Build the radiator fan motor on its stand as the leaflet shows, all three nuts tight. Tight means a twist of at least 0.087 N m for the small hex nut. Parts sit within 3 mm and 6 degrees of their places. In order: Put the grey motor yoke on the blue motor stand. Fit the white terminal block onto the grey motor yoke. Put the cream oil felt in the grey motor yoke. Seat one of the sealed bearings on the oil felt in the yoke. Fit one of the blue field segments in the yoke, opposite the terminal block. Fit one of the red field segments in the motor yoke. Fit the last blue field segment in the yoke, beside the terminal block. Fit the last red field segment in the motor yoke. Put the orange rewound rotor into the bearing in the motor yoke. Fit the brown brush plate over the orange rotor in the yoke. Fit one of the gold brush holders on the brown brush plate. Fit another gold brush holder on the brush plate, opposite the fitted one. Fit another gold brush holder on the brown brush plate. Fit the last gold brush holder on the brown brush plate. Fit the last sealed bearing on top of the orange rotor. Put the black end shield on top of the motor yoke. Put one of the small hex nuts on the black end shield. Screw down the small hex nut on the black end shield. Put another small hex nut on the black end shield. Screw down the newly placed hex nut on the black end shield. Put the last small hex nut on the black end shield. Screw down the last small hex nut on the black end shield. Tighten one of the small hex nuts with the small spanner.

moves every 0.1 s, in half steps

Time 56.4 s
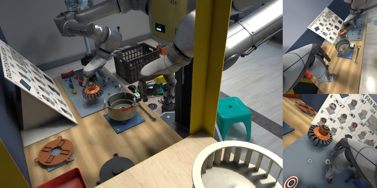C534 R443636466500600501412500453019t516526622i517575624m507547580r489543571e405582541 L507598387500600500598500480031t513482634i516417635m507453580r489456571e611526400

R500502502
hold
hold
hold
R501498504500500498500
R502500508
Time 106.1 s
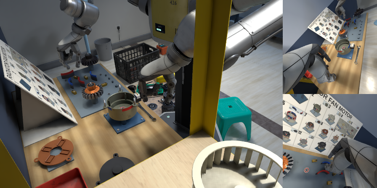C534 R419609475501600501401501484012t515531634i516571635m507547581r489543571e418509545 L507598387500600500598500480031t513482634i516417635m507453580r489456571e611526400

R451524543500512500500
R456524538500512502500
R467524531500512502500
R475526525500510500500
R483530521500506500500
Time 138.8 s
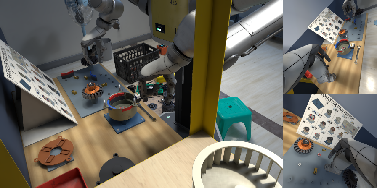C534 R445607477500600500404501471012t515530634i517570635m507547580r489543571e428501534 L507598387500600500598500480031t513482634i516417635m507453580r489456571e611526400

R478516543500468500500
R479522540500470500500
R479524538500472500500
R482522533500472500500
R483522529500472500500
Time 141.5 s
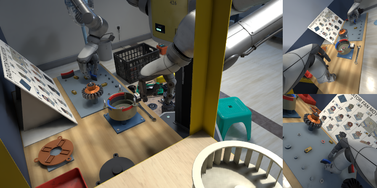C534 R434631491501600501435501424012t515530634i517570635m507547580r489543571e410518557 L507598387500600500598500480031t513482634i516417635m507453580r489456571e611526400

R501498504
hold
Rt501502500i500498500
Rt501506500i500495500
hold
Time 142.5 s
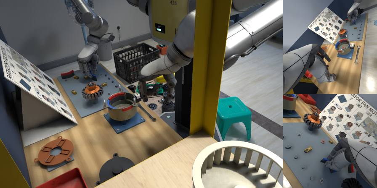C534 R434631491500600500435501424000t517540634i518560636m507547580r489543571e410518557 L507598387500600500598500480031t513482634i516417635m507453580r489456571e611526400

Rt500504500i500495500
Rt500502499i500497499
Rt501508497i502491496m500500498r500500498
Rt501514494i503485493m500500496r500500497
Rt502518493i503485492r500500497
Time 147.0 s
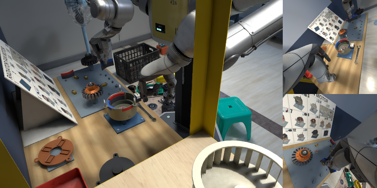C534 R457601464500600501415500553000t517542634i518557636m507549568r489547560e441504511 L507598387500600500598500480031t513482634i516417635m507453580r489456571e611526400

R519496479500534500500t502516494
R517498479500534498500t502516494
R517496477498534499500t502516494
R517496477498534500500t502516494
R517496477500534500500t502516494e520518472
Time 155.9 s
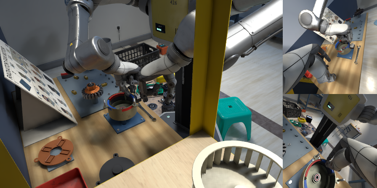C534 R485615427506600501571495570000t517539634i518560636m507549568r489547560e451541484 L507598387500600500598500480031t513482634i516417635m507453580r489456571e611526400

Rt499495500i499507500m500499507
Rt500498501m500499505r500499506
Rm500499507r500499506
Rm500500506r500499505
R501496504r500499504
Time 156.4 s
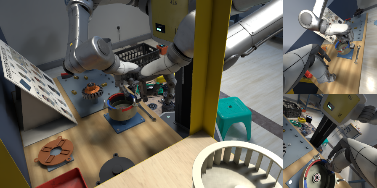C534 R485615427506600501571495570007t516534634i517567636m507547577r489544569e451541484 L507598387500600500598500480031t513482634i516417635m507453580r489456571e611526400

R500494502r500499502
R500492502m499500502
hold
hold
hold
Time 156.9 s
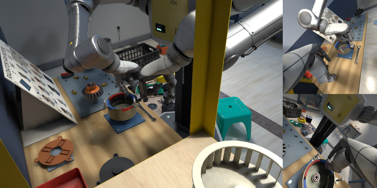C534 R485614426506600501571495570007t516534634i517567636m506547580r489543571e451541484 L507598387500600500598500480031t513482634i516417635m507453580r489456571e611526400

R501476506499504504500t500497500i500503500
R501452506500508506500t499496500
R501448506498512507500i499503500
R501460506498514509500
R496476509500518506500
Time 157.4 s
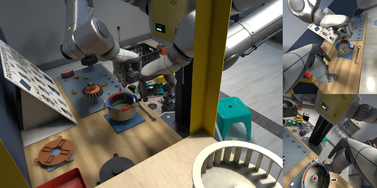C534 R485604427500600499578501563012t515530634i516569636m506547581r489543571e450533487 L507598387500600500598500480031t513482634i516417635m507453580r489456571e611526400

R491490515500522500500i500501500
R480494526500526498500
R470494536500526500500
R462494547500528500500
R458496554500530498500e445474559
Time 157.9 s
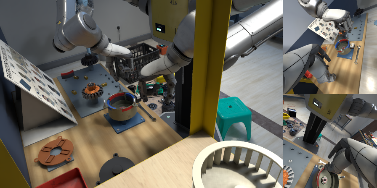C534 R477603435499600499591501541012t515530634i517570636m506548581r489543571e438526497 L507598387500600500598500480031t513482634i516417635m507453580r489456571e611526400

R452496562500530498500
R445496567500530500500
R438496573500530500500
R436494574500532498500
R437496569501532498500
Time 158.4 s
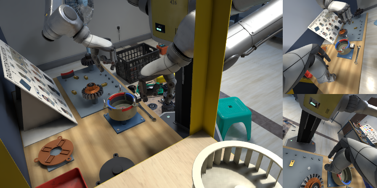C534 R461602453500600499599501512012t515530634i517570636m506548581r489543571e422519521 L507598387500600500598500480031t513482634i516417635m507453580r489456571e611526400

R440498565502532500500
R443500560500534500500e470488580
R446498557500534500500
R448500556500534500500
R446502555500536500500
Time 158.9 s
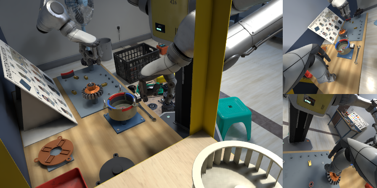C534 R446602468499600499598500479012t515530634i517570636m506548581r489543571e413516545 L507598387500600500598500480031t513482634i516417635m507453580r489456571e611525400

R445504553500536500500
R446504549500534500500e482516575
R444504547502534500500e482526577
R442506548502534500500e486530576
R442506548500534500500e491522572
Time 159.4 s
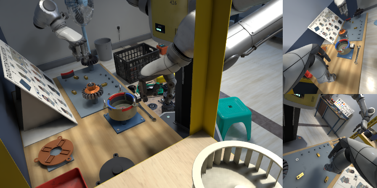C534 R430604481500600500585500448012t515530634i517570636m506548581r489543571e409520567 L507598387500600500598500480031t513482634i516417635m507453580r489456571e611526400

R444508547500534500500e495520569
R447508544500532502500e498522565
R449508544500530502500
R449510542500530500500
R451514541500528500500
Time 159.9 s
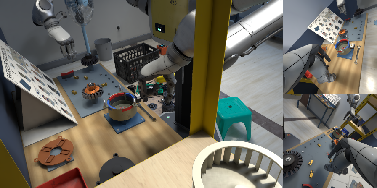C534 R415607492500600500566500425012t515530634i517570636m506548581r489543571e409525586 L507598387500600500598500480031t513482634i516417635m507453580r489456571e611526400

R451520541500526500500e501526543
R452526539500524502500e500528539
R459532535500522502500
R470534528500520500500
R481536521500516500500
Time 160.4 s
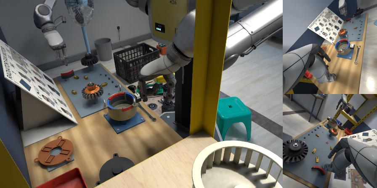C534 R404616501500600500549500413012t515530634i517570636m506548581r489543571e410530596 L507598387500600500598500480031t513482634i516417635m507453580r489456571e611526400

R489536513500512502500
R495540512
R498540509
R500524506
R500506502
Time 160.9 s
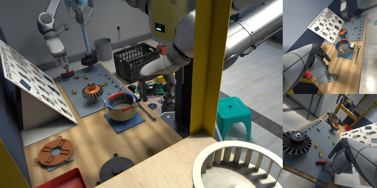C534 R402625503499600501545501411012t515530634i517570636m506548581r489543571e408534597 L507598387500600500598500480031t513482634i516417635m507453580r489456571e611526400

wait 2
R502498501
hold
R502500500
hold
R502498500
hold
R502498501
hold
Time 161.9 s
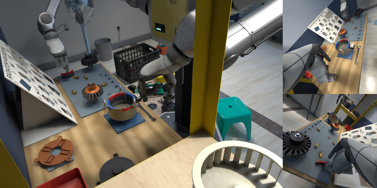C534 R402625503499600501545501411012t515530634i517570636m506548581r489543571e408535597 L507598387500600500598500480031t513482634i516417635m507453580r489456571e611525400

R502502501
R500510502
R500516502
R502518501
R502518500
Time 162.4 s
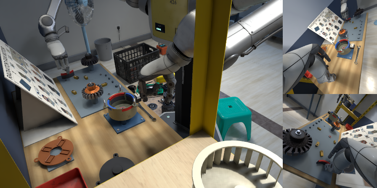C534 R402628503499600501545501411012t515530634i517570636m506548581r489543571e408536596 L507598387500600500598500480031t513482634i516417635m507453580r489456571e611526400

R502518500
R502514501
hold
hold
hold
Rt501504500i500496500
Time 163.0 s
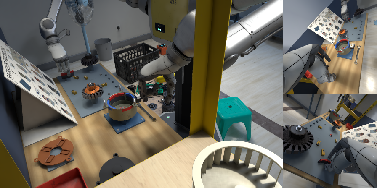C534 R402631502499600501545501411012t515530634i517570636m506548581r489543571e407538595 L507598387500600500598500480031t513482634i516417635m507453580r489456571e611525400

Rt501506500i500495500
Ri500495500
Rt501505500i501494500
Rt501505500i501495500
Ri501494500
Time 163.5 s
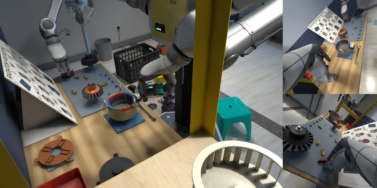C534 R402631502499600501545501411001t516538634i517562636m506547581r489543571e407538595 L507598387500600500598500480031t513482634i516417635m507453580r489456571e611525400

Rt501505500i501494500
Rt501505500i501494500
Rt500501499i500496499
Rt501507498i501492497m500500498r500500499
Rt502514494i502487494m501500496r500500497
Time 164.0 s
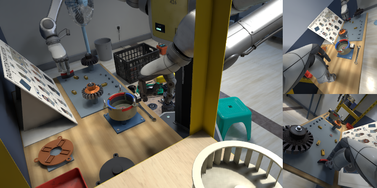C534 R402631502499600501545501411000t516538635i518555635m506547580r489543571e407538595 L507598387500600500598500480031t513482634i516417635m507453580r489456571e611525400

Rt502521492i502487494
Rt503521492i502488494m500500497r500500497
Rt502520493m500500497r500500497
Rt502519493m500500497r500500497
Rt502517494i503485493m500500497r500500497
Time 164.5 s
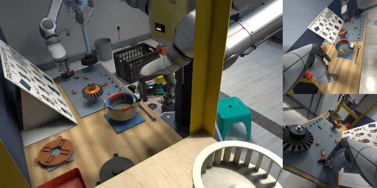C534 R402631502499600501545501411000t517542634i518557635m507548575r489543566e407538595 L507598387500600500598500480031t513482634i516417635m507453580r489456571e611526400

Rt502516494m500500497r500501497
Rt502516494m500500497r500501497
Rt501516494m500500497r500501497
Rt502516494m500500497
Rt502516494m500501497r500501498
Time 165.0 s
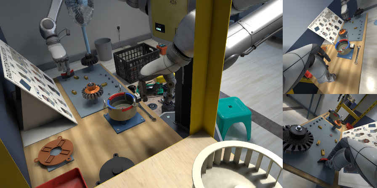C534 R402631502499600501545501411000t517542634i519557635m507548570r489545562e407538595 L507598387500600500598500480031t513482634i516417635m507453580r489456571e611525400

Rt502516494
Rt502516494r499502499
R502488500t502516494
R500472500t502516494
R500460502t502516494
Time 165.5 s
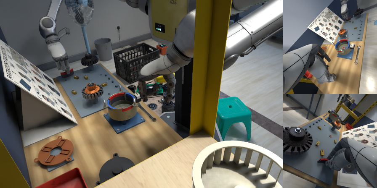C534 R402629502499600501545501411000t517542634i519557635m507549568r489547560e407536596 L507598387500600500598500480031t513482634i516417635m507453580r489456571e611525400

R500456502t502516494
R503458497498500499500
R507462494496502499500
R514462488496502499500
R522462480496502499500
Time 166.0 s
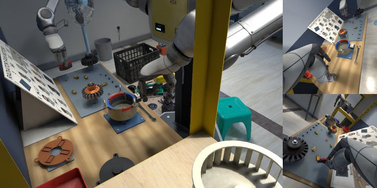C534 R404618501500600498544498410000t517542634i519557635m507549568r488547560e410532598 L507598387500600500598500480031t513482634i516417635m507453580r489456571e611526400

R530464470496502499500
R533464461496502499500e500480475
R538464453494502500500e499478469
R543468450494502500500
R543474450493502498500
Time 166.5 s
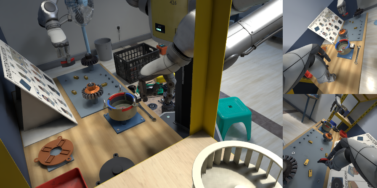C534 R413609489500600494543494410000t517542634i519557635m507549568r488547560e410527593 L507598387500600500598500480031t513482634i516417635m507453580r489456571e611526400

R542478452
R542482454496500499500
R542484454
R542484452
R541484451
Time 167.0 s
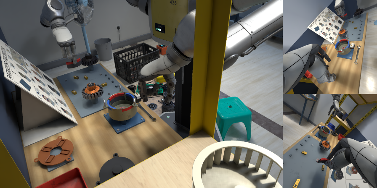C534 R424604475501600491542491410000t517542634i519557635m507549568r488547560e409523581 L507598387500600500598500480031t513482634i516417635m507453580r489456571e611526400

R541484449
R543488448
R543490448
R543490450
R545492450
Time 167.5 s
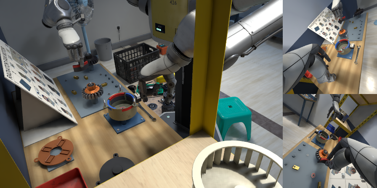C534 R436601460501600491542492410000t517542634i519557635m507549568r488547560e410517565 L507598387500600500598500480031t513482634i516417635m507453580r489456571e611526400

R547494449
R549494449
R549496449
R547498449
R545496450
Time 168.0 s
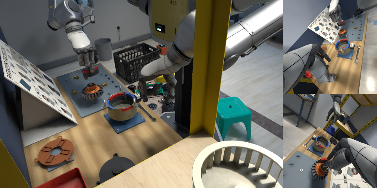C534 R449600445501600491542492410000t517542634i519557635m507549568r488547560e415513546 L507598387500600500598500480031t513482634i516417635m507453580r489456571e611526400

R542496452
R542498454
R542496454
R543496456
R543498456
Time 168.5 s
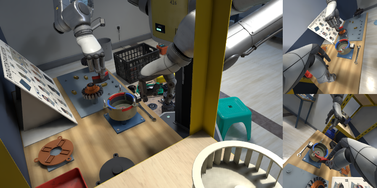C534 R461600432501600491542492410000t517542634i519557635m507549568r488547560e422510530 L507598387500600500598500480031t513482634i516417635m507453580r489456571e611526400

R543500456
R539498457
R539496459
R538498462
R536500464
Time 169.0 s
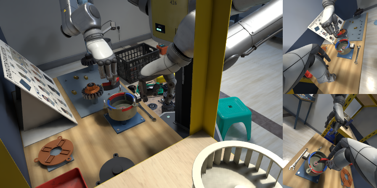C534 R472600419501600491542492410000t517542634i519557635m507549568r488547560e431510517 L507598387500600500598500480031t513482634i516417635m507453580r489456571e611526400

R535504467
R532512465
R529520468
R524526473
R518528483
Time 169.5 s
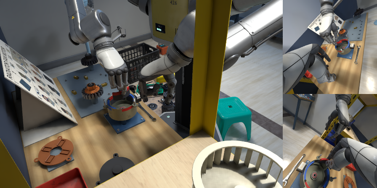C534 R480605409501600491542492410000t517542634i519557635m507549568r488547560e438513506 L507598387500600500598500480031t513482634i516417635m507453580r489456571e611526400

R512530491
R505522497
R502510501
hold
hold
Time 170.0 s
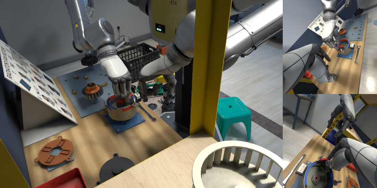C534 R482610408501600491542491410000t517542634i519557635m507549568r488547560e438517503 L507598387500600500598500480031t513482634i516417635m507453580r489456571e611526400

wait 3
R499498504
hold
R499496504
hold
hold
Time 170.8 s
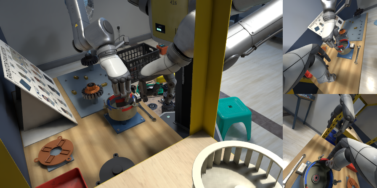C534 R482610408501600491542491410000t517542634i519557635m507549568r488547560e438517503 L507598387500600500598500480031t513482634i516417635m507453580r489456571e611526400

Rt505516494
R500500502
hold
R500500500
R502500500
R502502501t505516494
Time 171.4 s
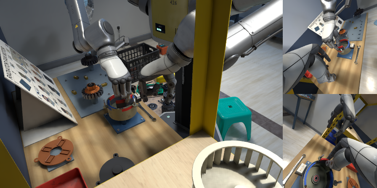C534 R482611407501600491542491410000t517542634i519557635m507549568r488547560e438517502 L507598387500600500598500480031t513482634i516417635m507453580r489456571e611526400

R500502502t505516494
R500502502t505516494
R500502502t505516494
R500504502t505516494
R500504502t505516494
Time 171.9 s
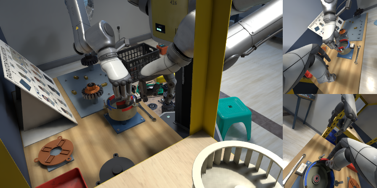C534 R482612407501600491542491410000t517542634i519557635m507549568r488547560e438518502 L507598387500600500598500480031t513482634i516417635m507453580r489456571e611526400

R500504502t505516494
R500504502t505516494
R500502502t505516494
R500502502t505516494
R501504504t505516494
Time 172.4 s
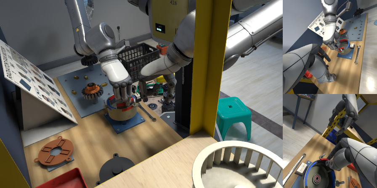C534 R482614407501600491542491410000t517542634i519557635m507549568r488547560e438520501 L507598387500600500598500480031t513482634i516417635m507453580r489456571e611526400

R501504504t505516494
R501504504t505516494
R500504502t505516494
Rt505516494
R501500504t505516494
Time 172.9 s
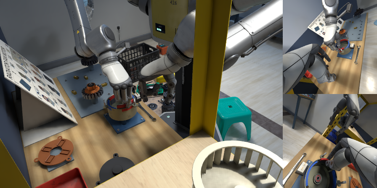C534 R482615407501600491542491410000t517542634i519557635m507549568r488547560e438521501 L507598387500600500598500480031t513482634i516417635m507453580r489456571e611526400

Rt505517494
Rt506516494
Rt506516494
Rt506516494
Rt504512496i501488496
Rt501504499i500496499
Rt500499500i501500500
